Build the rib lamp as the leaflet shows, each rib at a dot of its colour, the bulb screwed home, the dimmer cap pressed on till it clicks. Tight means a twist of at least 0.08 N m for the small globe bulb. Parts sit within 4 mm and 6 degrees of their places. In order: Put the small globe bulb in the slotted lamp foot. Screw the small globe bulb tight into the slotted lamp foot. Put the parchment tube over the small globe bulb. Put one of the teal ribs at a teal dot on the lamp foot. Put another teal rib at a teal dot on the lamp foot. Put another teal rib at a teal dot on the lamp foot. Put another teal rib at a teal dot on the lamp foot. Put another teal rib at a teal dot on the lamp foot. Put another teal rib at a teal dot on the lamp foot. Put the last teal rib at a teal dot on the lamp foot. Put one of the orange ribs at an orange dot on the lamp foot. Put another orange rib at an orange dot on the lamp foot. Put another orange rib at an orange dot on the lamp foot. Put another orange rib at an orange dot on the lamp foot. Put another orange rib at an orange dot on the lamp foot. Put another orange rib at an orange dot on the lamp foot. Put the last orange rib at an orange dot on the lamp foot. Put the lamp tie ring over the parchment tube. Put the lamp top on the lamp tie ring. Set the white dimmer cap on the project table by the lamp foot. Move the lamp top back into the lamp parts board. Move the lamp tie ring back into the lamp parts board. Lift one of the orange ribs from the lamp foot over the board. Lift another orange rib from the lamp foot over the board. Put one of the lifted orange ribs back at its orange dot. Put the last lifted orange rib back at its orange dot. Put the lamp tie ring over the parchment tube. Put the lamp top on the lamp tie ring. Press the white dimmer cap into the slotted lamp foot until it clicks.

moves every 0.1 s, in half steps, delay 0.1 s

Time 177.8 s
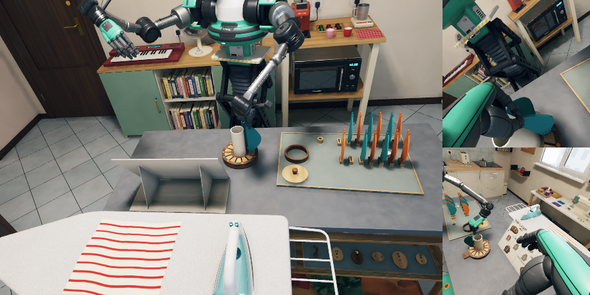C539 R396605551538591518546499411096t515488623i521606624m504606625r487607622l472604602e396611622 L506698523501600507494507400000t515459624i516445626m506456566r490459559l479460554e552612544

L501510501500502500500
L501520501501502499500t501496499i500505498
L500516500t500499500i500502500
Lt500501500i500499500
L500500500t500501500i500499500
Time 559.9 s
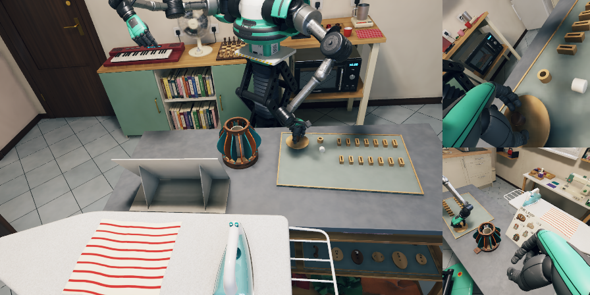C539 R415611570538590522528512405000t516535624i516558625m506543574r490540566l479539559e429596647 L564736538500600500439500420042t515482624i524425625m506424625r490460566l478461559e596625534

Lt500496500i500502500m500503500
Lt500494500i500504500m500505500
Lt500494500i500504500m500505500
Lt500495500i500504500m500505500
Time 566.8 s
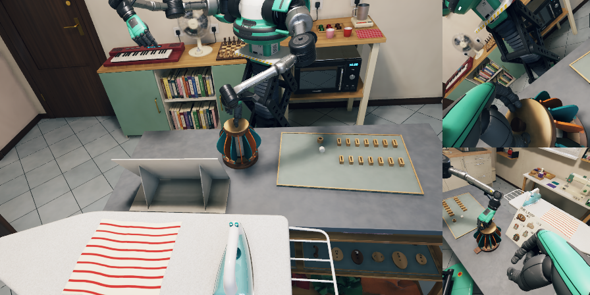C539 R415611570538590522528512405000t516535624i516558625m506543574r490540566l479539559e429596647 L493688525493600504487503401044t515487624i524427625m506428625r490460565l479461559e564619527

L501458501t500493500
L500476500t500495500
hold
L500498500
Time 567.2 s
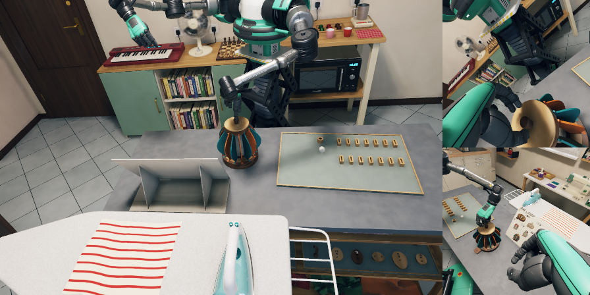C539 R415611570538590522528512405000t516535624i516558625m506543574r490540566l479539559e429596647 L493681525493600504487503401037t516480625i524427625m506428625r490460566l479461559e564616527

hold
Li500499501
Lt499505501i498492502m499507496
Lt499517501i496481502m499519482
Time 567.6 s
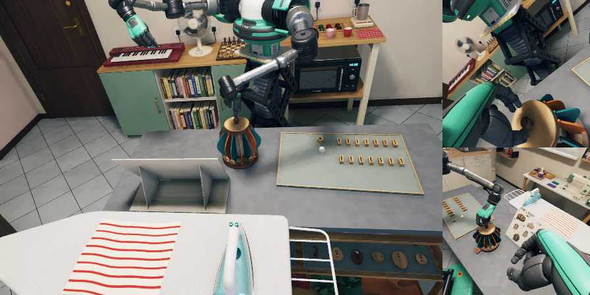C539 R415611570538590522528512405000t516535624i516558625m506543574r490540566l479539559e429596647 L493681525493600504487503401037t516480625i524427625m506428625r490460566l479461559e564616527

Lt500527500i494475500m499527463
Lt500527498i494476497m500520457
Li495485496m501509472
Lt500508498m501502485
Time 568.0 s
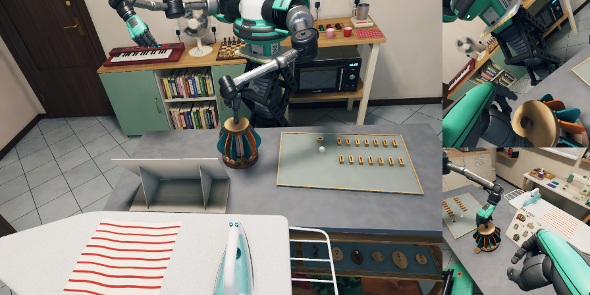C539 R415611570538590522528512405000t516535624i516558625m506543574r490540566l479539559e429596647 L493681525493600504487503401065t515507624i517398625m505456583r490460566l479461559e564616527

hold
Lm500500496
hold
R503510503 L506502500500502503500t500496501i500503501
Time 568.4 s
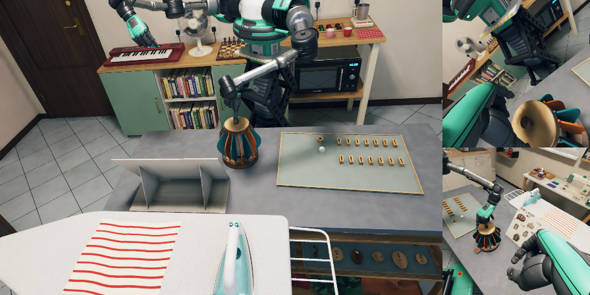C539 R415611570538590522528512405000t516535624i516558625m506543574r490540566l479539559e429596647 L493681525493600504487503401070t515512623i515397625m506457574r490460566l479461559e564616527

R509532511497498500500 L520504499500510506500
R516560521496498499500 L535506498502516507500t500492501i500505500
R523580528494498500500 L545506496503520508500t500493501
R525592532493496499500 L549510497502522510500t500490500i500506499
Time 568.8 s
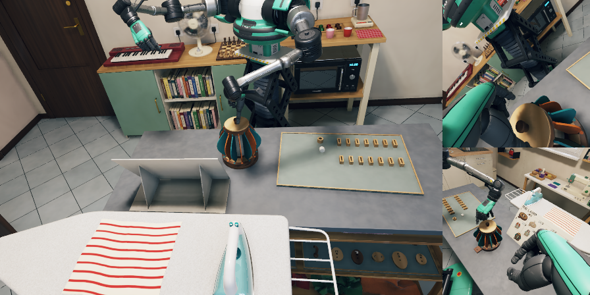C539 R418622573537590521529509405000t516535624i516558625m506543574r490540566l479539559e424606656 L499682524489599506478503403059t515504624i515404627m506457574r490460566l479461559e570616527

R525596532493496499500e483564573 L554512496503524511500t500490500i500505499
R526596530493496499500e489554567 L559514496505526513500t500493500
R526596530493496499500 L566518494506528511500t500491500i500507499
R528598532493496499500 L573524492507532513500t500489500i500510500
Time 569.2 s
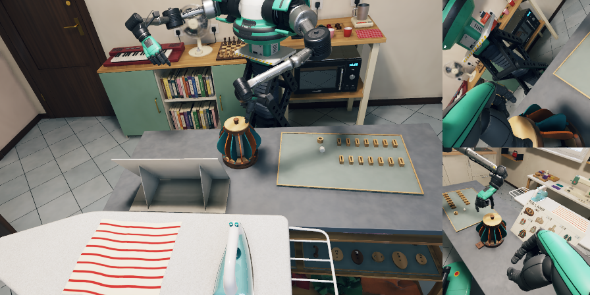C539 R423641580537591517532504405000t516535624i516558625m506543574r490540566l479539559e421618670 L511685524481598511460502408046t515494625i516411626m506457574r490460566l479461559e579616528

R526598530493496499500 L580528491509536514500t500489500i500511500
R526596530493496499500 L586532491510538515500t500490500i500511500
R525596532493496499500 L589536491510540515500t500498500i500504500r500500499
R525596532494498500500e510532548 L589538491513540515500t500503500r500501500
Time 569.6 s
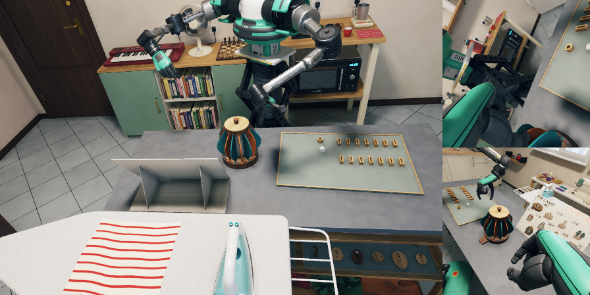C539 R428662586537592513535499406000t516535624i516558625m506543574r490540566l479539559e422628681 L528692522475594522437502423027t515482625i516424626m506457574r490460566l479461559e589617530

R525596532494498500500e511528544 L587540489514540514500t500499500i500502500r500501500
R525596532493496499500e514530541 L586542488514540511500i500504499r500500501
R525598532493496499500e516532535 L585544489514540511500t500499500i500501500
R526598530493496499500e516532532 L583546491516540510500t500499500i500501500
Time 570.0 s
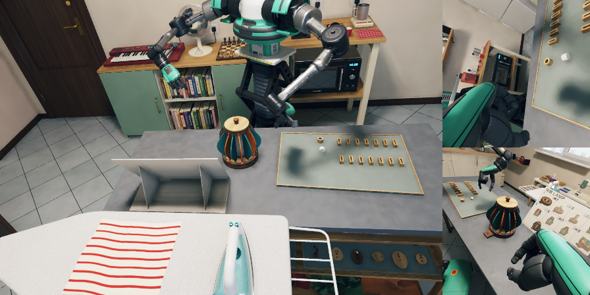C539 R434682592538592510537495407000t516535624i516558625m506543574r490540566l479539559e425634689 L546700521475589539417501444026t515482625i516426625m506457574r490460566l479461559e595618532

R525596532493496499500e518530528 L583546491516540510500t500494499i500505499m500500499r500500499
R525598532493496499500 L583548491517540508500t500498500i500501500m500500501
R525594532493498499500 L582548489517540508500m500500501
R525596532493498499500 L580552491517538505500m500500501
